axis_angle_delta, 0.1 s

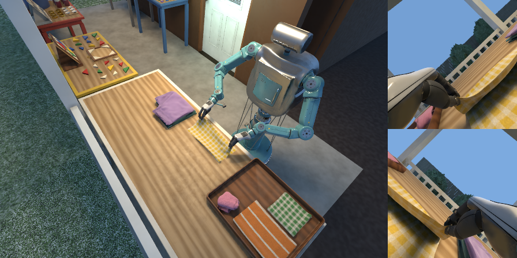R 577 -171 879, 57 9 -82, 81 12 57, 0, tips 14 39 125, 23 49 125, 4 48 125. L 577 140 880, 57 -9 -82, -81 12 -57, 0, tips 15 -39 125, 21 -49 125, 4 -48 126. Base. Camera 1263 577 1970, -41 -49 -77, -80 60 4

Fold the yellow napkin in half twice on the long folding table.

right position: -1.7 0.1 -1.8; rotation: -0.04 -1.00 0.00 1.5; thumb: 0.3 1.8 -0.7; index: -0.3 -1.1 -0.5; middle: 0.0 -0.4 -0.2
left position: -1.7 -0.1 -1.8; rotation: -0.15 -0.99 0.01 1.5; thumb: 0.2 -1.8 -0.7; index: -0.1 1.1 -0.5; middle: 0.1 0.7 -0.4
base: 0.0 0.0 0.0
